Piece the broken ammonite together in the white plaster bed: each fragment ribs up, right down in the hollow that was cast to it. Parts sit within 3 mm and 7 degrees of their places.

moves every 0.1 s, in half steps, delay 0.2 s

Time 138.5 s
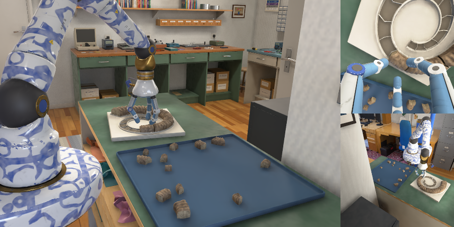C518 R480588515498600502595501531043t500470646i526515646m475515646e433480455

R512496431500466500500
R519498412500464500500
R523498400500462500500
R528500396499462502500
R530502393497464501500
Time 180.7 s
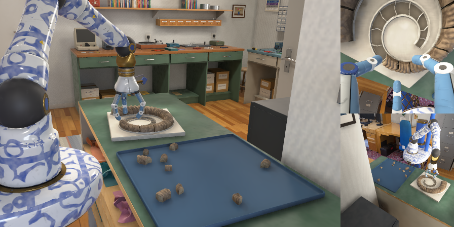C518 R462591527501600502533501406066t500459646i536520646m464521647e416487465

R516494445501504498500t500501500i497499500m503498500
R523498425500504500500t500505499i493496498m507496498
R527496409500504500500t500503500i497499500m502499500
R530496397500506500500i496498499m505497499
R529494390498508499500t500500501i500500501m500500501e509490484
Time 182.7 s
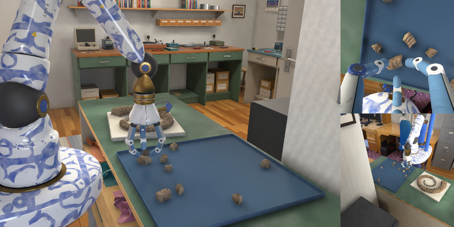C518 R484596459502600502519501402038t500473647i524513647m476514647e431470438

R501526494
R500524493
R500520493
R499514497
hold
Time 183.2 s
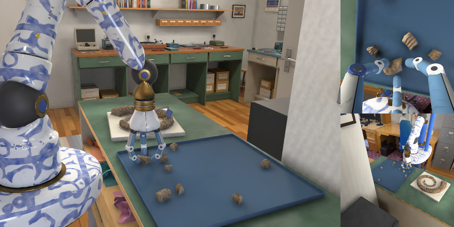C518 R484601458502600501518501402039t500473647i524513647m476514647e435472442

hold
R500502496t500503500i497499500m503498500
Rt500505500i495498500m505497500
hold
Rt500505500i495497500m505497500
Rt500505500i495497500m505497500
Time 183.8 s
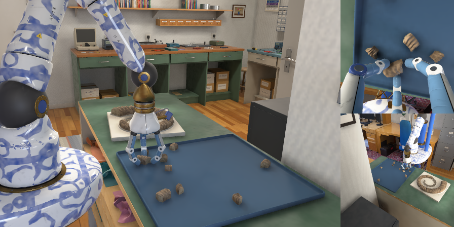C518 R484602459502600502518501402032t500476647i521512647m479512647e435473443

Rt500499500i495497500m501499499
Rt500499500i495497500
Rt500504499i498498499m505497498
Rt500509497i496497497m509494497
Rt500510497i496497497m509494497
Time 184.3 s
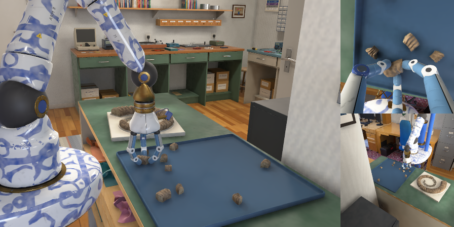C518 R484602459502600502518501402026t500477647i516509647m481511647e435472443

Rt500508497
Rm506493497
Rm506492496
hold
hold
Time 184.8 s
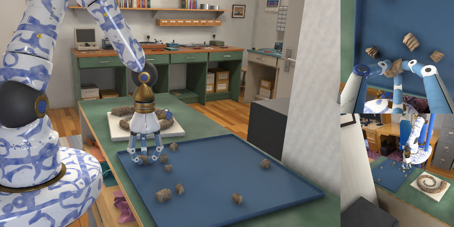C518 R484602459502600502518501402023t500479647i515509646m483511647e435473443

R500504496
hold
R501504494m505491497
hold
hold
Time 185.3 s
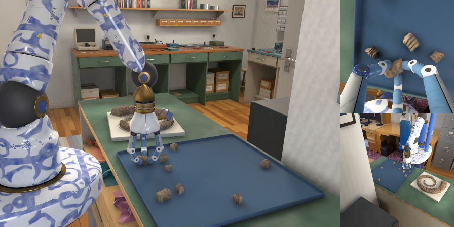C518 R484602459502600502518501402023t500479647i514508646m483511647e435473443

hold
R499500497
R499496497
R499488497
R501478498
R499464502500496500500
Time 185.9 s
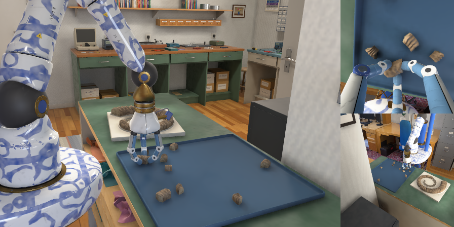C518 R484602459502600502518501402023t500479647i514509646m483511647e435472442

R497452505500490500500
R492450518500480500500i498497499
R488454532500470500500
R484468551500466500500
R481482565500464500500
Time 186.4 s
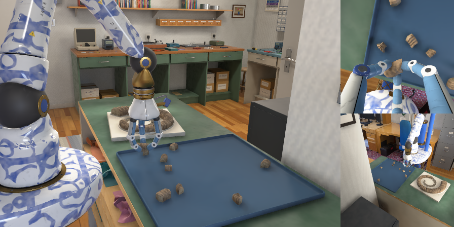C518 R482590463502600502529502404023t500479647i514509646m483511647e428467434

R476496574500464500500
R474502577500464500500e487532574
R474502577502464501500e486534575
R472500581503464499500
R472500583503464499500
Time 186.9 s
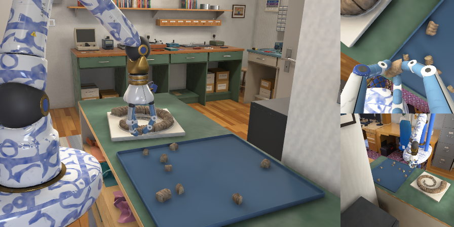C518 R477587480501600502556501417023t500479647i514509646m483511647e425469439

R472502583502466501500
R475500583502466501500i499497499
R476498581502466501500
R474500580503464499500
R474502580503464499500
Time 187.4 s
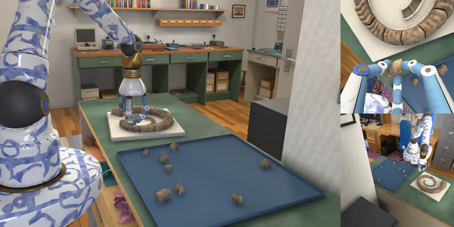C518 R469587507500600502582501443023t500479647i514508646m483511647e423476452

R473500579502464501500
R474498577502466501500
R478498570503466499500
R480498562503464499500
R484498547503464499500
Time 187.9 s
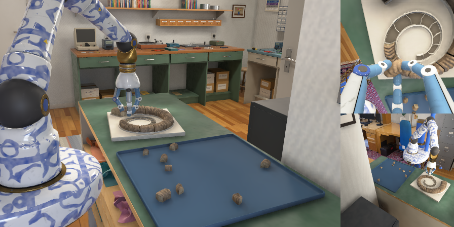C518 R463587528499600502596502471023t500479647i514508646m483511647e423483461

R488500532502466501500
R493510517502472501500
R497524505503478499500
R500536500503486499500
R499542497
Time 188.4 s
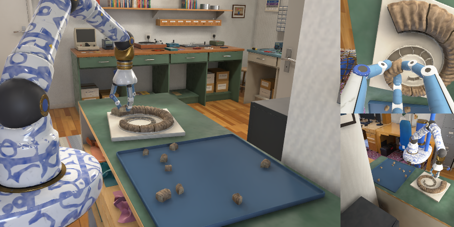C518 R459588541498600502600502505023t500479647i514508646m483511647e425490468

R499540497i500497499m506492496
R501530498
R500516496
hold
hold
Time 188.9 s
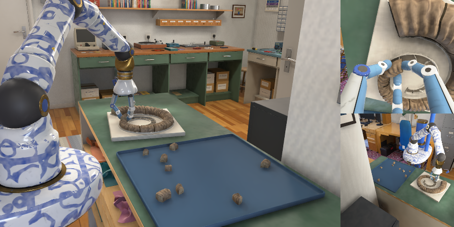C518 R459597542498600502600502509023t500478647i515508646m483511647e426493470

hold
hold
R499498497
hold
hold
hold
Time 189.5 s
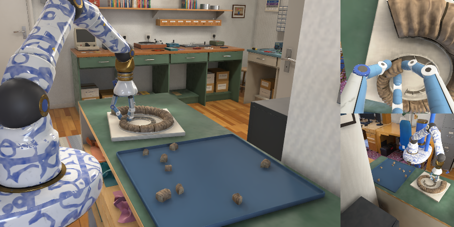C518 R459598542498600502600502509023t500478647i515508646m483511647e426493471

R495500493500496500500
R493502492500494500500
R495504493500496500500
R496506495t500506498i499498500m504494498
Rt500502499i500499500m501498499
Rt500499500i501500500m499500500
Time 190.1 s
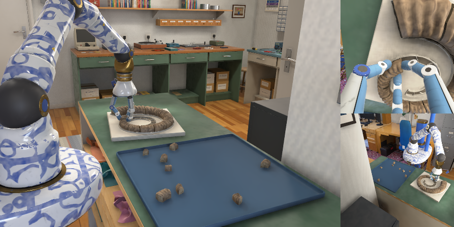C518 R458598541498600502599502512023t500478647i515508646m483511647e426493471

Rt500499500i501501500m499500500
Rt500498500i502501500m498501500
Rt500498500i503501500m498501500
Rt500496500i506503500m495502500
Rt500498499i505503500m495502500
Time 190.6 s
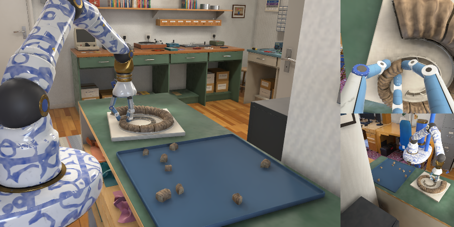C518 R458599541498600502599502512027t500476647i516509646m482512647e426493471

Ri504503500m495502500
Rm496501500
R500500493501498498500m498500500
R500500488501488498500m501499500
R498498483500478500500
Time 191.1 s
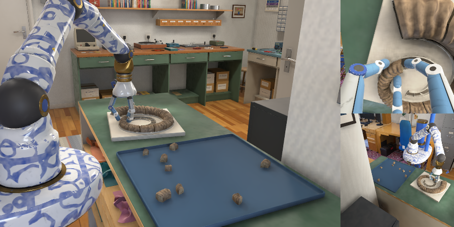C518 R458599541498600502599502512036t500474647i522512646m476514647e426493471

R498500480500472500500
R497502482500474500500e504526521
R496500486500484500500e502530524
R498498492e503534527
R498498496500504500500i499499500
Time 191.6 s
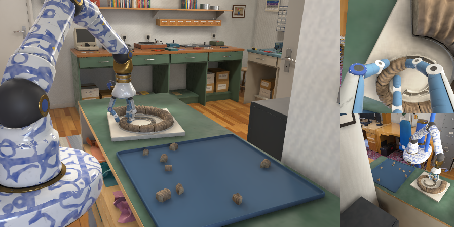C518 R457599538498600502595501531037t500474646i523514646m477513647e426491468

R497496501500508500500i499498500
R497488501500508500500i499498500
R498478499
R499472497500502500500
R499470497500502500500
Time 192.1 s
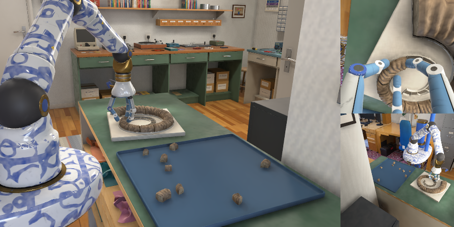C518 R457597539498600501596502528037t500474646i523513647m477513647e425491468

R499480497
hold
hold
hold
R502476497t500498500i502502500m498501500
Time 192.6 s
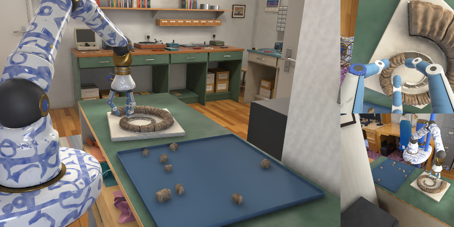C518 R457592539498600501596502527036t500474646i523513647m477513647e425489467

R509454501
R522456513
R535470527m499501500
R550484541
R561494547
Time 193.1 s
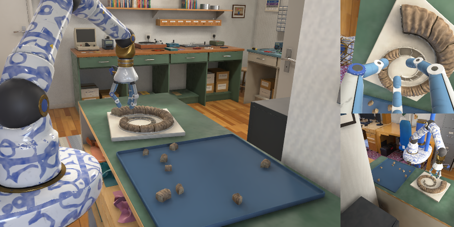C518 R462583543498600501596502527040t500472646i524514647m476514647e428490467

R562502545
R552512530499502502500
R536518514497502501500
R521516503497502501500
R508510493
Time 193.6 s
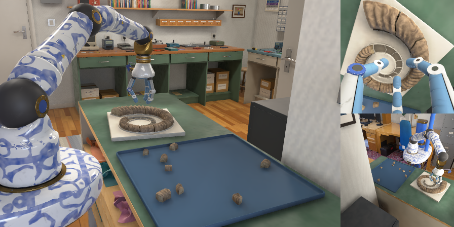C518 R476584555497600499596503526041t500472646i524514647m475514647e440507477

hold
hold
hold
hold
hold
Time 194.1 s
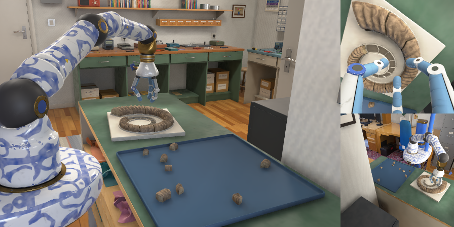C518 R478583558497600501596502527041t500472646i524514647m475514647e442510478

B503503500
B510509500
B517516501
B518518501
B513513500
hold
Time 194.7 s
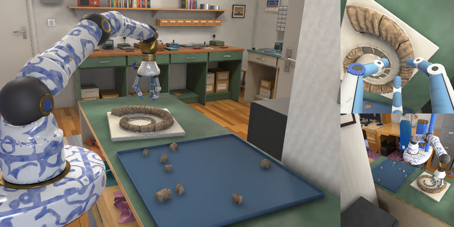C518 R481582565498600501596502527041t500472646i524514647m475514647e445510486

hold
hold
hold
hold
R494516471
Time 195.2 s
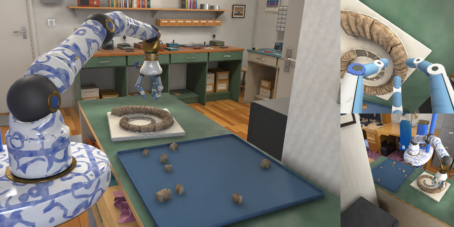C518 R482583567497600501596502527041t500472646i524514647m475514647e445510488

hold
hold
R496532472497502501500
R496546475500502500500
R497546477
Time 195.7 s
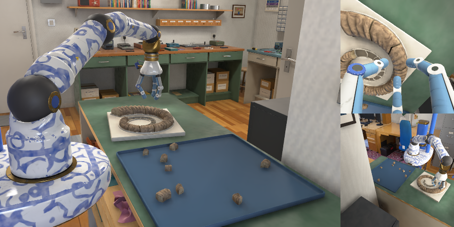C518 R482584567498600501596502527041t500472646i524514647m475514647e445510488

R496536479
R497524482
R496516479
hold
hold
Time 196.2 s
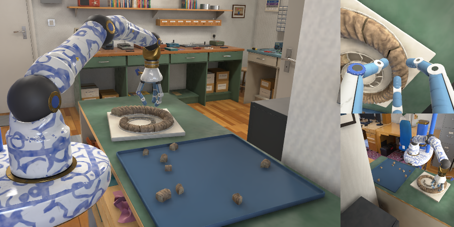C518 R483590567498600502596501526041t500472646i524514647m475514647e445511488

hold
hold
hold
R494514478
hold
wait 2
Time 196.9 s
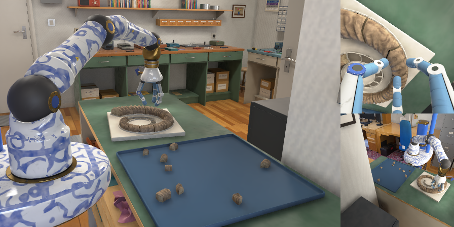C518 R482590567498600502596501526041t500472646i524514647m475514647e445511488

R497500470497500501500t500501499i498498499m502499499
R498488464497496501500t500505499i493496498m507496498
R501486454497490501500t500501500i498499500m502499500
R505494440500484500500t500503500i496498499m504497499
R505502415500478500500t500499501i502501501m498501501
R506500402499474502500i502501501
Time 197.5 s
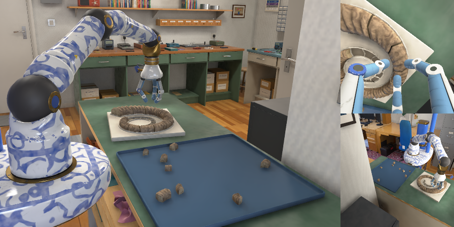C518 R483585563499600503595500532033t500474646i521512646m479512646e444502483

R508496398500470500500
R511498390498466499500
R511498386498466499500
R511498386498468499500
R509500389499468502500
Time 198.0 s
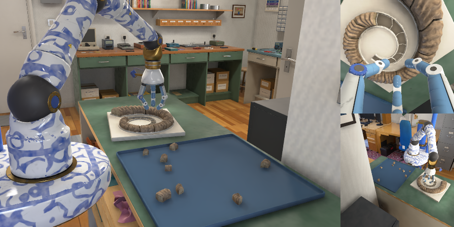C518 R485586536498600503582500557036t500474647i522513647m478513646e443483466

R509502385499466502500
R509502385497466501500
R509498385498468499500
R513498387498468499500
R515500391497466501500
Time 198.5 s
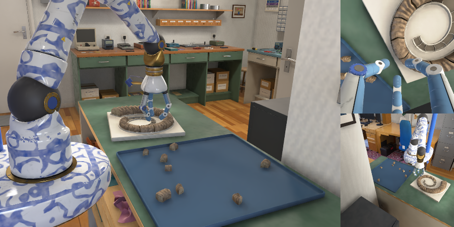C518 R487586507497600502561500580036t500474647i522513647m478513646e443472448

R514500392499466502500
R511498393499468502500
R511500393497468501500
R513502390498468499500
R512502389498468499500
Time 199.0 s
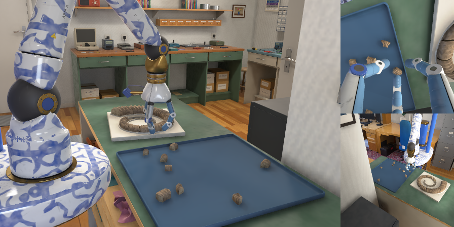C518 R490586478497600501533500594036t500474647i522513647m478513646e442466433

R510504388497468501500
R512504389499466502500
R514504385499466502500
R520502387497468501500
R522504390498468499500
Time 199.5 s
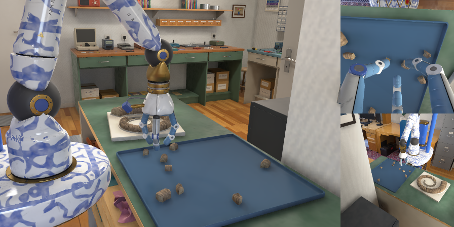C518 R492586451497600500505500600036t500474647i522513647m478513646e440464424

R517520399498470499500
R509534408497474501500
R506536427497480501500
R501530443498484499500e529508514
R500526461498490499500e524508519
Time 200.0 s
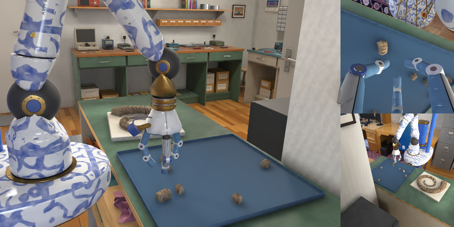C518 R495590424497600499476500597036t500474647i522513647m478513646e444465419

R501524475497494501500e519508518
hold
R500508493
hold
R500504496
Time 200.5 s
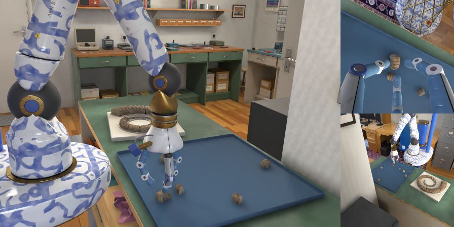C518 R495595415497600498468501595036t500474647i522513647m478513646e450467419

hold
hold
R503506495
R503508495
hold
hold
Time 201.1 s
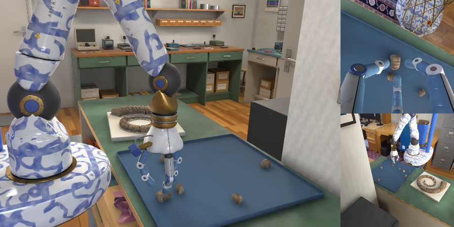C518 R496596415497600498468501595036t500474647i522513647m478513646e451467419

hold
R504508493503498499500
R508514491
R505526491500498500500
R502532492
R500526493
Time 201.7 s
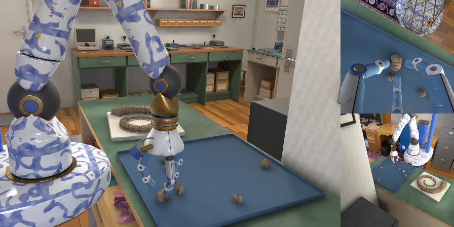C518 R496598415497600498467501594036t500474647i522513647m478513646e454468419

R500516496
R499510497
R500506496
hold
Rt500503500i497498500m502499500
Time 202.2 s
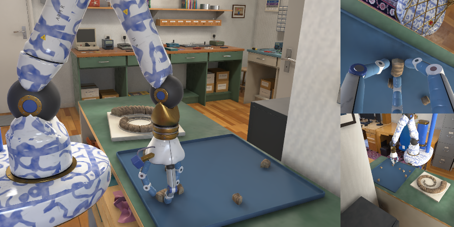C518 R497602414497600498467501594036t500474647i522513647m478513646e457469419

Rt500505500i495497500m504498500
Rt500505500
Rt500505500i495497500m504498500
Rt500503500i499499500m502499500
Rt500503498i495497497m504498498
Rt500505497i493496496m506496497
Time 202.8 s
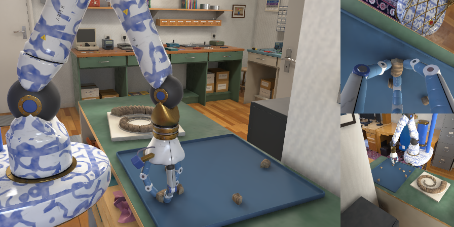C518 R497602414498600498467501594027t500479647i519511647m481511647e457469419

hold
Rt500506498i493495497m506497497
Rm505498499
hold
Ri494494497
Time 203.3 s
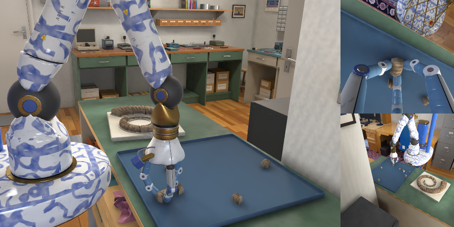C518 R497602414498600498467501594024t500480646i517511646m483510645e457469419

Rm505497498
Rt500506498
R500502496
R500498496
R500490496
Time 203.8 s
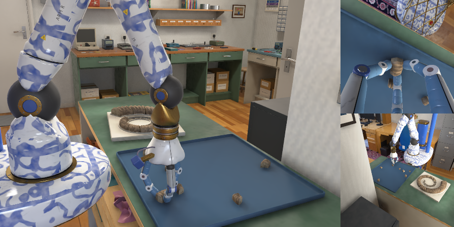C518 R497602414498600498467501594023t500480646i517511646m484510646e457469419

R500482496
R499468497i494493497m504497498
R500456504
R500452521
R503456539
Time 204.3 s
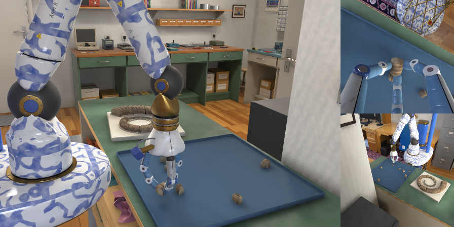C518 R496594415498600498467501594023t500480646i517510646m484510646e449466418

R499470557
R493484572
R487494583
R479498592503502499500
R472500595
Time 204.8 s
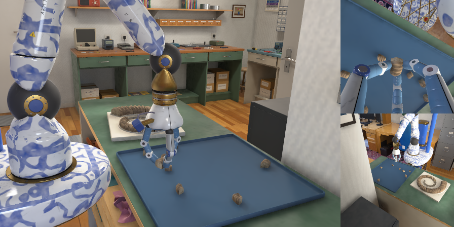C518 R495586430498600497467502594023t500480647i517510646m484509646e441464419

R467500596
R460502592
R453502588
R458504589i495493497m503498498
R466504591
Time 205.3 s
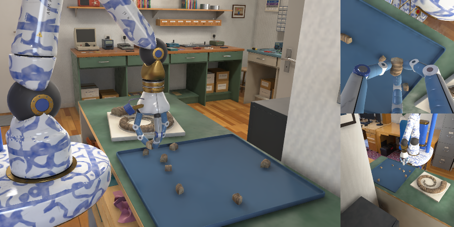C518 R487586457498600497468502595023t500480647i517510646m484509646e437464424

R471502594
R471498594502502501500
R473498593
R475500594
R478502594e518530584
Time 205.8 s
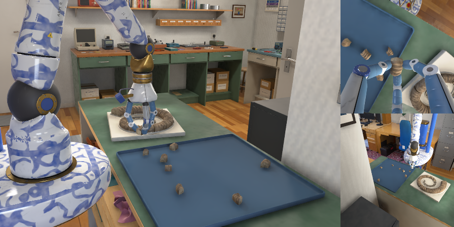C518 R478586483498600497468502595023t500479647i517510646m484510645e438465432

R480504590
R481504593m502498499
R479504596
R477506595502502501500
R474504592
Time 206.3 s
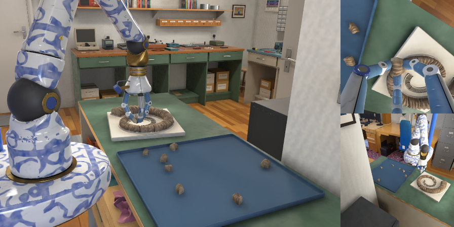C518 R472586509498600497468502595023t500479647i517510646m484510645e440470446

R475502590
R476502588
R478502582
R477500575m501498500
R481500556
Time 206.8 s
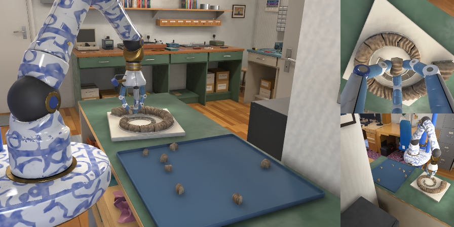C518 R465587538498600497469502595023t500479647i517510646m484510645e441481465

R486504536
R492510518503502499500i495494498m501498500
R495520509t500505498i496495498m500499500
R498530503
R502538501
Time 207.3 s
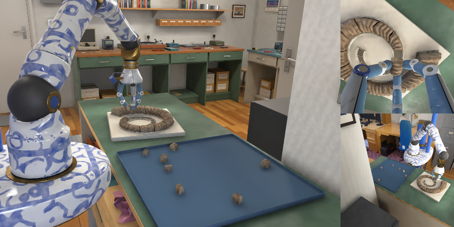C518 R461588548498600497470502595024t500479647i518510647m483510646e441487472

R502538497
R500532493
R498516492
R499506495e497538533
hold
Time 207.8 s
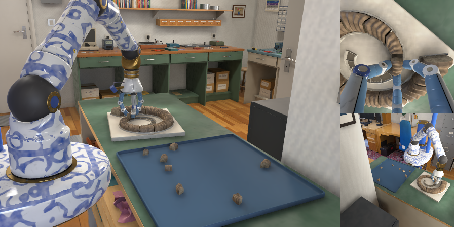C518 R462597549498600498470502595024t500479647i518510647m483510646e442491475

hold
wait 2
R498498496
R496496495
hold
hold
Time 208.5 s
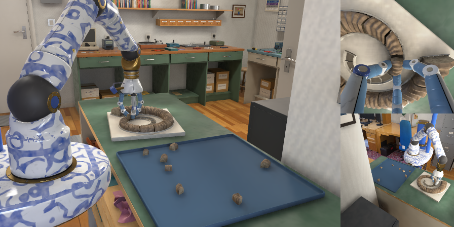C518 R462597549498600498470501595024t500479647i518510647m483510646e441491475

hold
R497504494502494501500
R494508490502490501500
R496508491500492500500
R498506496t500504498i497496498
